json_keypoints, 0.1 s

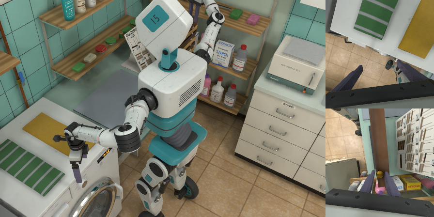R 390 -662 1139, 0 0 -100, 99 -10 0, 36. L 149 517 947, 0 0 -100, 64 -77 -1, 128. Base. Camera -671 1008 2254, 43 -57 -71, -77 -64 5
{"right": {"points": [389.9, -661.9, 1259.4, 362.4, -658.7, 1139.3, 418.0, -664.5, 1139.5]}, "left": {"points": [150.0, 516.9, 1066.7, 197.1, 460.8, 946.3, 101.8, 574.0, 947.2]}, "base": [0.0, 0.0, 0.000]}

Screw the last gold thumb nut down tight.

{"right": {"points": [388.9, -662.1, 1259.4, 367.8, -659.6, 1139.4, 410.5, -664.0, 1139.5]}, "base": [-0.1, 0.0, 0.000]}
